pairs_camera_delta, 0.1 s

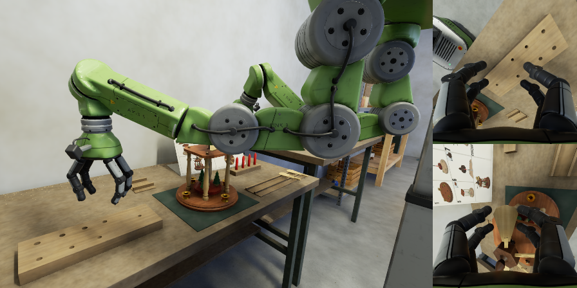R 54 -44 871, -38 73 56, 57 67 -48, 43, tips 19 -30 146, 18 29 147, -18 30 146, -18 -30 146. L -268 116 511, -4 97 23, -100 -6 8, 63, tips 19 39 146, 18 -39 147, -18 -39 147, -18 38 146. Base. Camera 1160, 5 -97 -22

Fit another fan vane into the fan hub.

R: position x=+0 y=-1 z=+0 grip=+3 thumb thumb_x=+0 thumb_y=-1 thumb_z=+0 index index_x=+0 index_y=+1 index_z=+0 middle middle_x=+0 middle_y=+1 middle_z=+0 ring ring_x=+0 ring_y=-1 ring_z=+0 | L: position x=+0 y=+0 z=+0 grip=-1 thumb thumb_x=+0 thumb_y=+0 thumb_z=+0 index index_x=+0 index_y=+0 index_z=+0 middle middle_x=+0 middle_y=+0 middle_z=+0 ring ring_x=+0 ring_y=+0 ring_z=+0 | base forward=+0 left=+0 turn_left=+0.0
